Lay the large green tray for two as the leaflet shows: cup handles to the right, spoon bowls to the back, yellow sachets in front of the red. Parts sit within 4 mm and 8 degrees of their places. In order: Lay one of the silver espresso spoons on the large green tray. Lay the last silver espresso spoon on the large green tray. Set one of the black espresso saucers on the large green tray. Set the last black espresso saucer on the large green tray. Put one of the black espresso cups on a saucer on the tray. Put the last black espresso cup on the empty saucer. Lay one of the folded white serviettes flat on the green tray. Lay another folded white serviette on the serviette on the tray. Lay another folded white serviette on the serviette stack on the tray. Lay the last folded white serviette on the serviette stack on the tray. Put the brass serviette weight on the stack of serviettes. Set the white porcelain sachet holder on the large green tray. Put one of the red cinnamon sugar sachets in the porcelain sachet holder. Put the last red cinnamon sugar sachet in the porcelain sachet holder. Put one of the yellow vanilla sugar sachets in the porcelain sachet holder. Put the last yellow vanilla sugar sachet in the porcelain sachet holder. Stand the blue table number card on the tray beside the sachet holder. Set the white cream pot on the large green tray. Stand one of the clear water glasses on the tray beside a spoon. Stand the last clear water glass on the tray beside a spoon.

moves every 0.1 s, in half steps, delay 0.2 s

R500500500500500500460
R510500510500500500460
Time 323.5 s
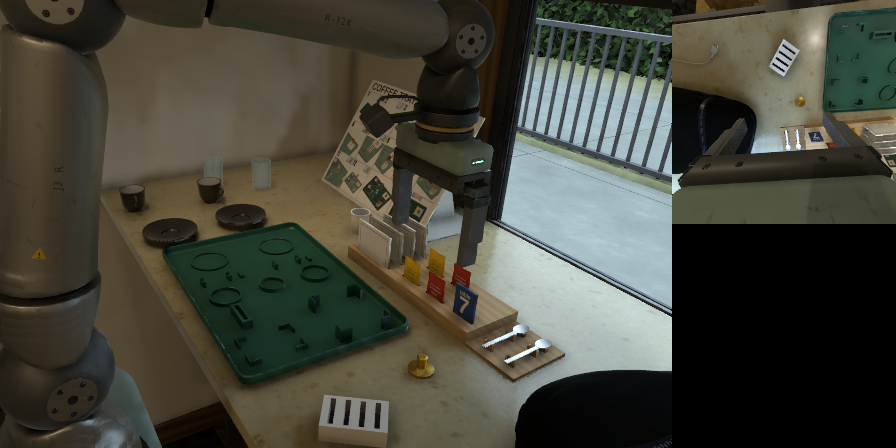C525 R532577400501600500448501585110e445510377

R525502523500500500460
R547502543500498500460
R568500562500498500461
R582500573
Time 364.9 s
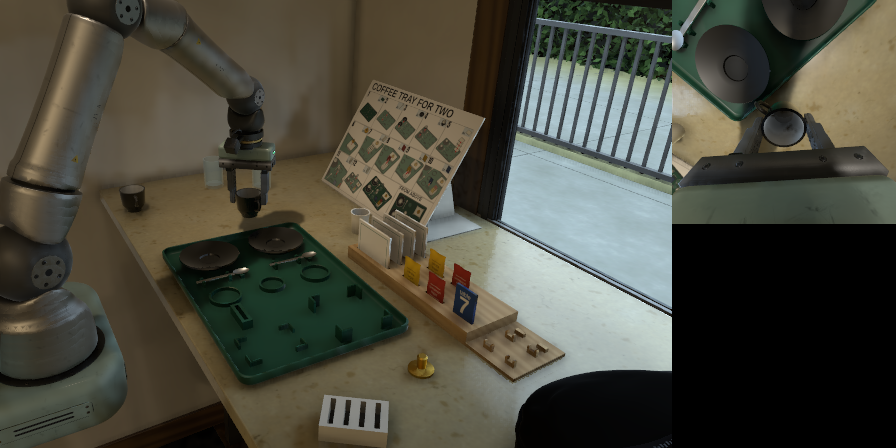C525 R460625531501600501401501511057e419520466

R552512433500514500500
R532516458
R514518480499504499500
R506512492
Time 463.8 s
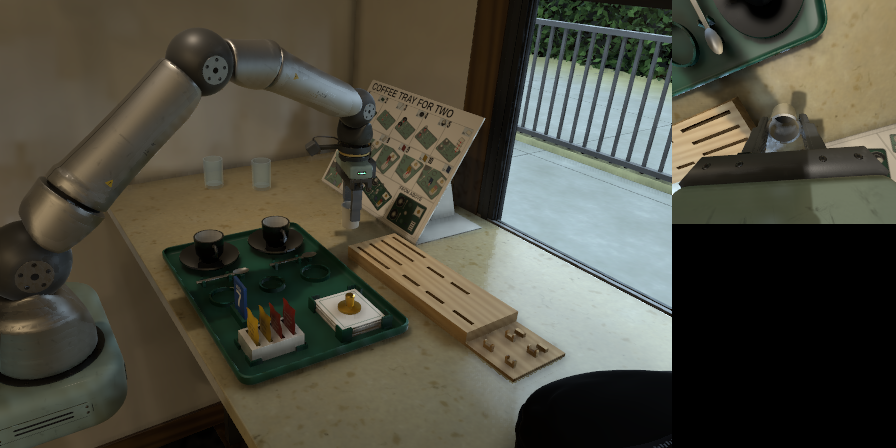C525 R512627526501600500473500596043e451539470

R431496403
R429498401
R429500399
R431504400
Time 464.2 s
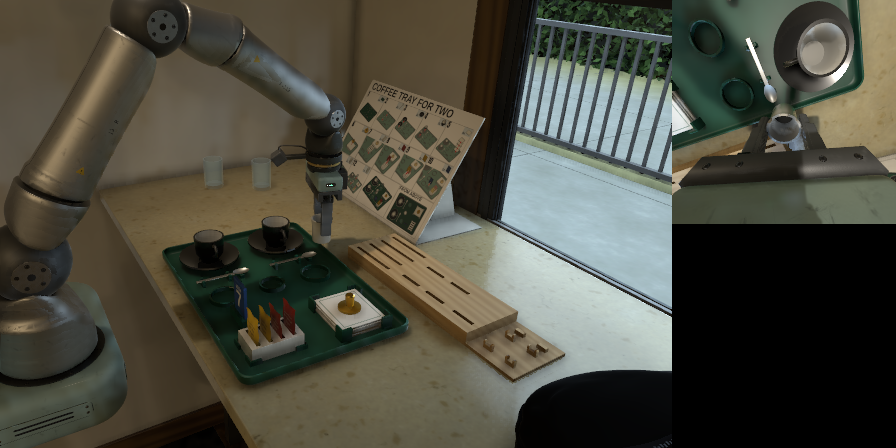C525 R496626504501600500473500596043e437523455

R432506404
R443508416
R457512433
R474516459
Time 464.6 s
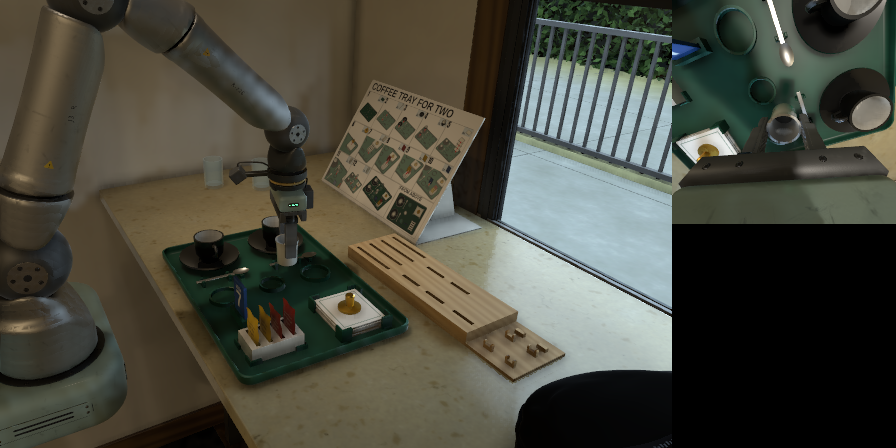C525 R479628480501600500473500596043e420513441

R486516477499500501500
R494510491
R499504499
hold
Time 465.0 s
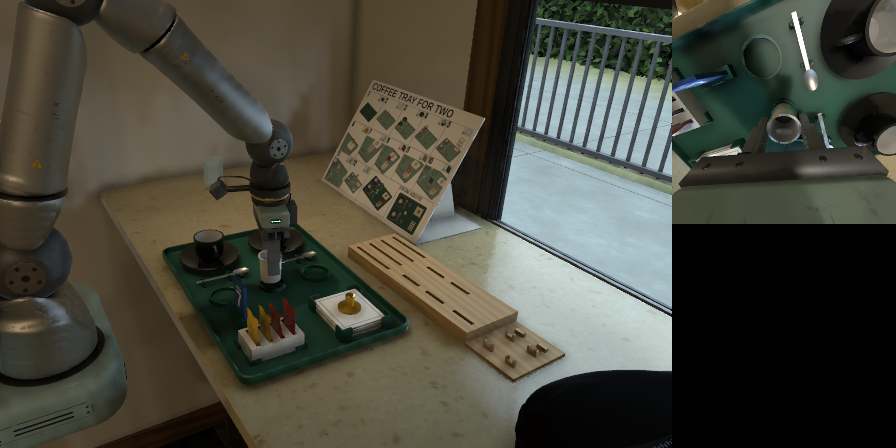C525 R475631474500600500473500596043e418512439

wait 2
R503504500
R504508501
R504512501
R503512500
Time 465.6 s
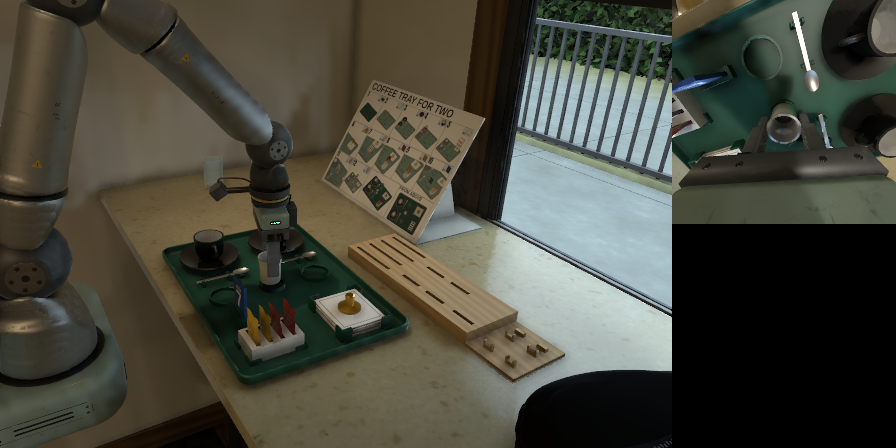C525 R476632474500600499473501596043e419512440

R500512500
R499510499
hold
hold
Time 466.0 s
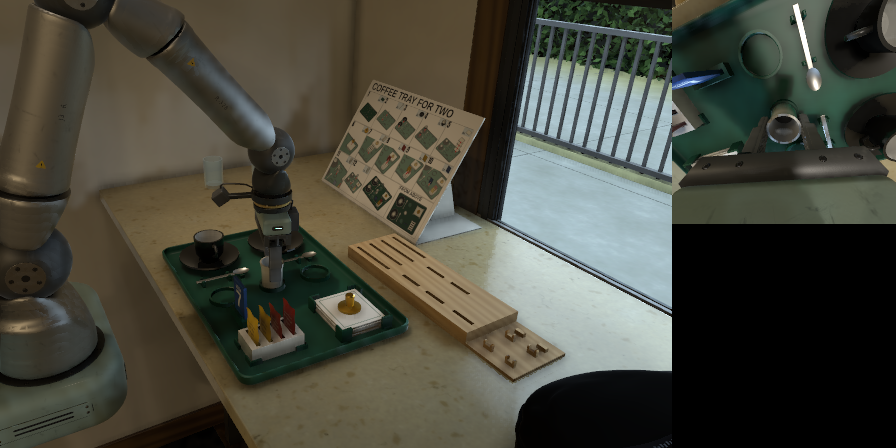C525 R476634474500600500473501596043e420513441

R500500500500500500514
R501500501500500500512
hold
R500500500
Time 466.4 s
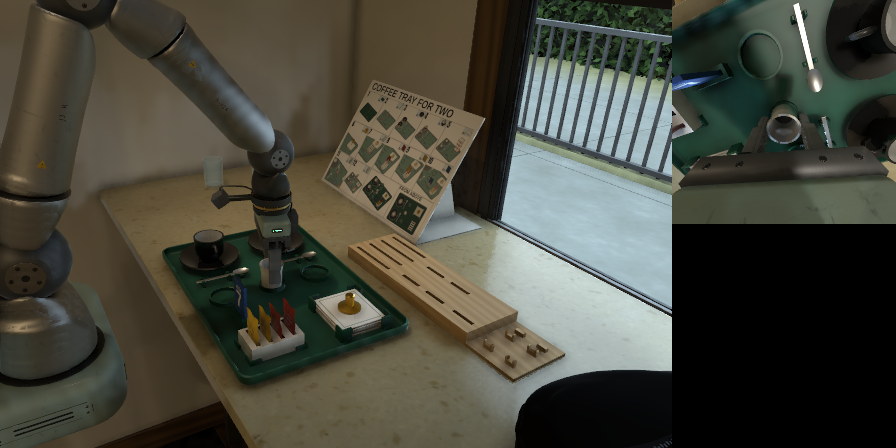C525 R476635474500600500473500596051e420513441

R500496500
R500478500
R501458501
R500440508500498500500
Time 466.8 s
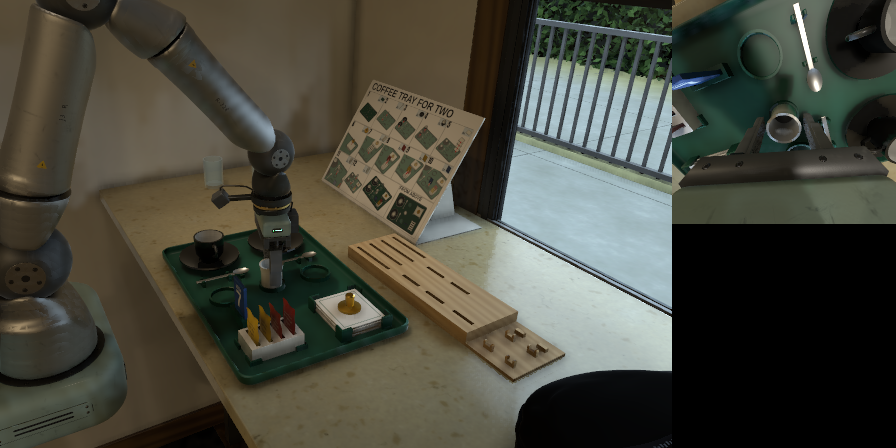C525 R476634474500600499473501596055e419512440

R498432524500496500500
R493440559500490497500
R487456593500484497517
R483474614500480497500
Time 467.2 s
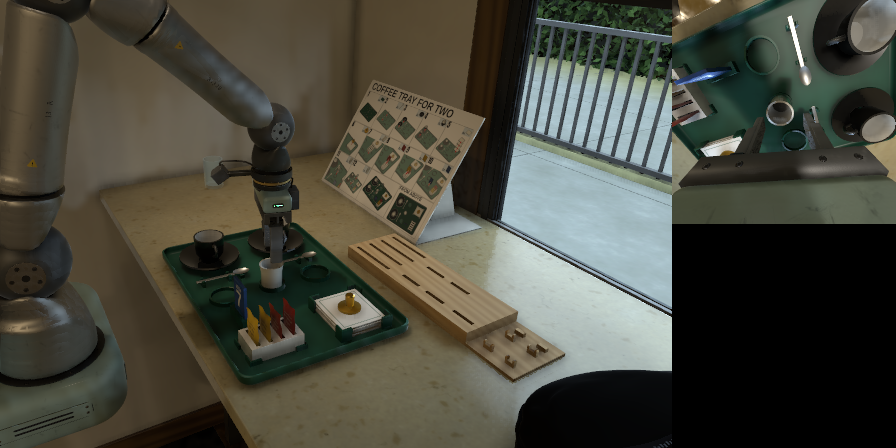C525 R476622477501600500471500596055e413511438

R481486621501478496500
R484494624503476494500
R484496624504476496500
R481498624504476496500
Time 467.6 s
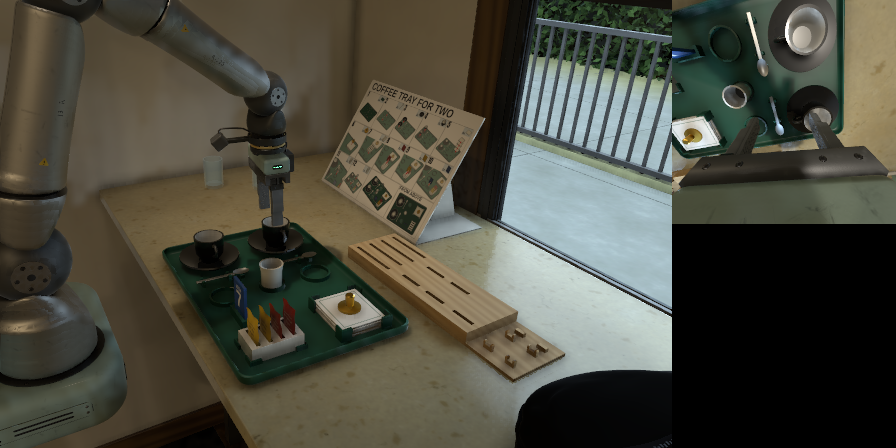C525 R473615500504600500458501591072e416512444

R480498623504478496500e536526554
R480496626504478496500
R480496626504476496500
R478500627504476496500
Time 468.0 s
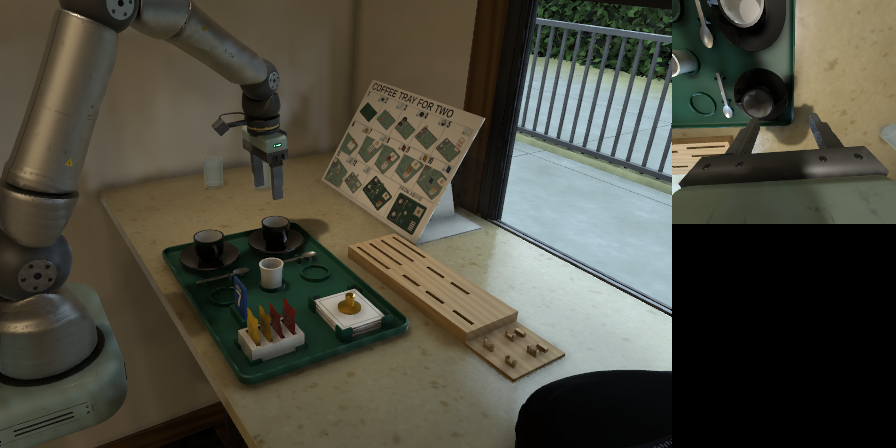C525 R469614528506600503442501582072e423517456

R481504624504478496500
R480502623504478496500
R477500626506476497500
R477502626506476497500
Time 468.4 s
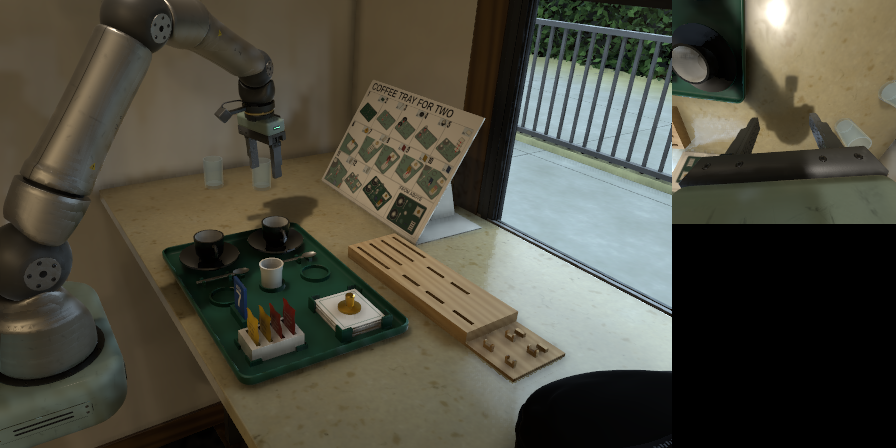C525 R464614556508599507429501570072e429527472

R478506624506478497500
R481510610504480496500
R487514590504484496500
R493518559504490499500
